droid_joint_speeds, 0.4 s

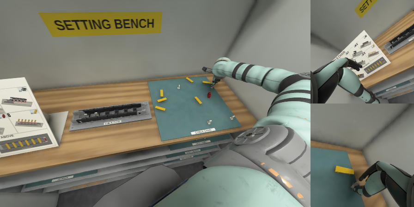R joints 23 88 -38 80 73 -75 110, 412 -668 40, 0 0 -100, 25 -97 0, 8, tips 12 25 105, 13 54 105, 6 37 63. L joints -19 90 50 142 114 -97 78, 323 339 265, -1 0 -100, -100 -1 1, 81, tips 13 10 103, 18 -89 104, 3 -90 105. Torso joints 279. Base. Head -29 47. Camera 107 -39 540, 53 -33 -78, -48 -87 4

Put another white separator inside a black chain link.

[0.00, -0.01, 0.00, -0.01, 0.00, 0.00, 0.00, 1.00, -0.001, 0.013, 0.002, 0.001, -0.011, 0.000, 0.000, 0.000, 0.000, 0.00, 0.00, 0.00, 0.00, 0.00, 0.00, 0.00, 0.00, 0.000, 0.000, 0.000, 0.000, 0.000, 0.000, 0.000, 0.000, 0.000, 0.000, 0.000, 0.000, 0.000, 0.00, 0.00]
